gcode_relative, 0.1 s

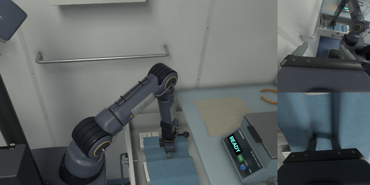R 277 -541 14, 0 -3 -100, -100 1 0, 46. L 391 142 618, 7 -76 -64, -100 -9 0, 110. Camera -556 -293 1096, 78 -9 -62, -11 -99 0

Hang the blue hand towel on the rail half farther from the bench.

T1 G91 G1 X0.0 Y0.0 Z0.0 A0.3 B0.0 C0.0 S36.0
